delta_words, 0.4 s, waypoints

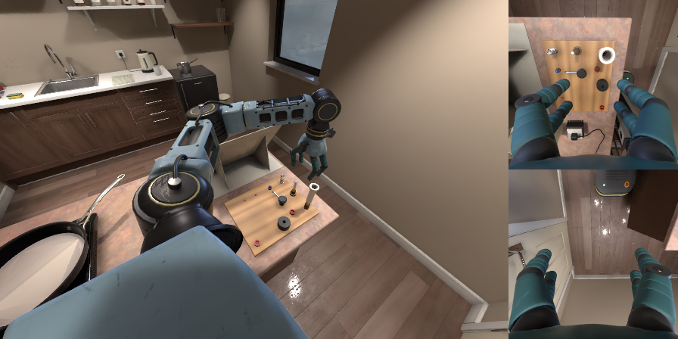R 493 299 -57, 0 100 0, -53 0 85, 112, tips 19 -66 131, 19 66 131, -19 66 131, -19 -66 131. L 178 413 421, 0 100 -1, 53 -1 -85, 64, tips 19 41 131, 19 -40 131, -19 -40 131, -19 40 131. Base. Head 58 45. Camera 1584, 0 71 71, 100 0 0

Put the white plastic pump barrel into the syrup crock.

R right 0 tipaway 0 L right 55 down 39 near 6 tipaway 0 close 1t500499500i500500499m500500500r500500499 B500500500 E499500
